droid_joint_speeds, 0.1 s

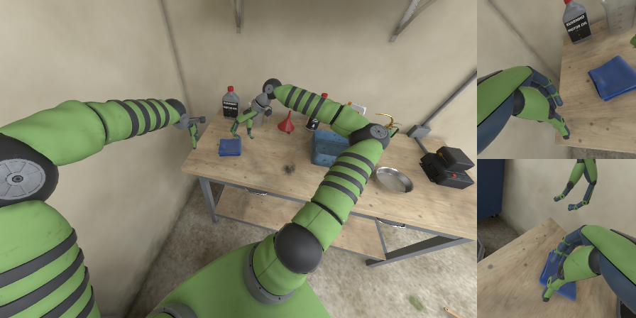R joints 76 50 96 101 -46 68 -39, 555 -373 159, -2 -3 -100, 47 88 -4, 51, tips 15 8 146, 23 74 144, 6 74 144. L joints -42 39 -6 88 -38 33 39, 628 -139 171, 0 0 -100, -93 37 0, 41, tips 15 -13 147, 23 -69 144, 6 -69 144. Torso joints 458. Camera 41 -42 670, 58 -33 -74, -49 -87 0

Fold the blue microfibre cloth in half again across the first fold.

[0.00, 0.00, 0.00, 0.00, 0.00, 0.00, 0.00, 0.57, 0.000, 0.000, 0.000, 0.000, 0.000, 0.000, 0.000, 0.000, 0.000, 0.00, 0.00, 0.00, 0.00, 0.00, 0.00, 0.00, 0.66, 0.000, 0.000, 0.000, 0.000, 0.000, 0.000, 0.000, 0.000, 0.000, 0.000]
